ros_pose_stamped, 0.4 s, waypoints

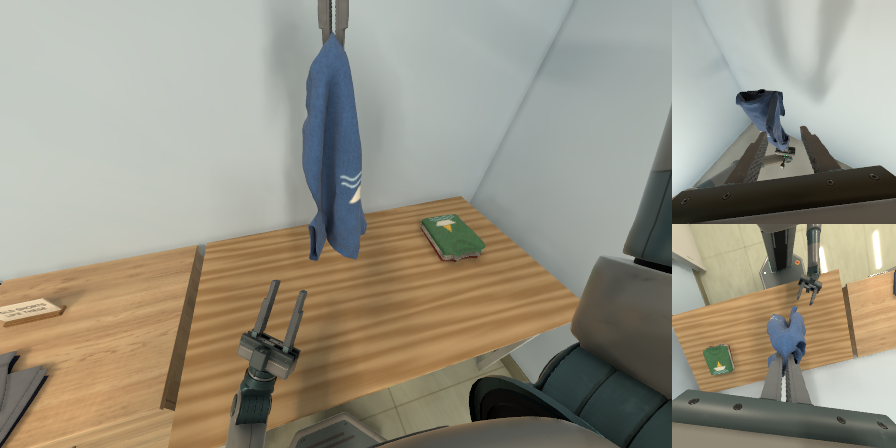R 543 -150 738, 0 0 -100, 42 91 0, 7. L 421 -1 325, 59 -49 64, 64 77 0, 60. Base. Head -17 43. Camera 133 -25 786, 70 -22 -68, -30 -95 0
right_pose: {position: {x: 0.5433, y: -0.1496, z: 0.7384}, orientation: {x: 0.216, y: 0.976, z: 0.000, w: 0.001}}
right_gripper: {position: 0.0070}
left_pose: {position: {x: 0.4213, y: -0.0013, z: 0.3254}, orientation: {x: 0.145, y: 0.397, z: -0.310, w: 0.852}}
left_gripper: {position: 0.0600}
base: {forward: 0.0000, left: 0.0000, turn_left: 0.000}
head: {pan: -0.301, tilt: 0.751}

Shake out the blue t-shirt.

right_pose: {position: {x: 0.5431, y: -0.1493, z: 0.7387}, orientation: {x: 0.217, y: 0.976, z: 0.000, w: 0.000}}
right_gripper: {position: 0.0056}
left_pose: {position: {x: 0.4408, y: -0.0271, z: 0.3261}, orientation: {x: 0.139, y: 0.380, z: -0.316, w: 0.858}}
left_gripper: {position: 0.0569}
